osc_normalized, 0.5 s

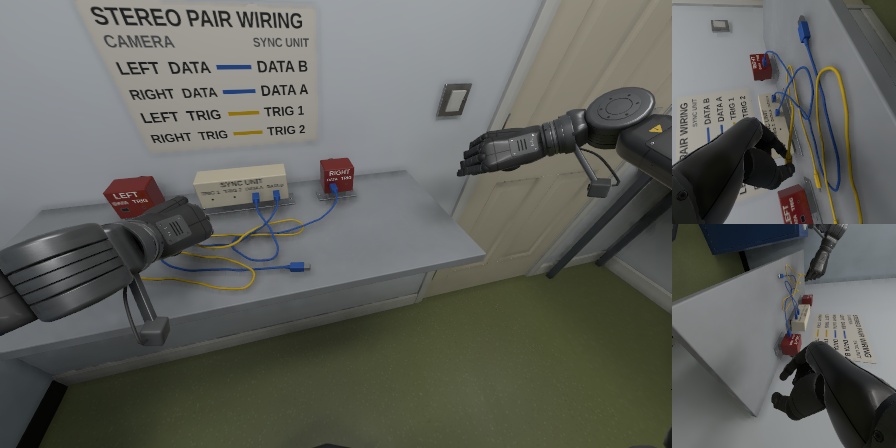R 527 -440 132, 71 0 -71, 0 100 0, 10, tips 15 29 124, 15 64 125, 6 43 74, -10 40 66, -22 39 60. L 508 163 81, 69 41 -59, -51 86 0, 0, tips 15 -37 124, 16 -59 126, 7 -45 63, -10 -43 56, -22 -42 51. Base. Camera 128 -23 395, 73 -20 -66, -24 -97 2

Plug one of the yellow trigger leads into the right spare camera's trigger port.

[-0.002, 0.000, 0.001, 0.000, 0.000, 0.000, 0.79, 0.000, 0.000, 0.000, 0.000, 0.000, 0.000, 0.000, 0.000, 0.000, 0.000, 0.000, 0.000, 0.000, 0.000, 0.000, -0.117, -0.455, 0.011, 0.001, 0.009, -0.557, 1.00, -0.009, 0.029, 0.013, -0.006, -0.035, 0.013, 0.000, 0.000, 0.000, 0.000, 0.000, 0.000, 0.000, 0.000, 0.000, 0.000, 0.000, 0.000]
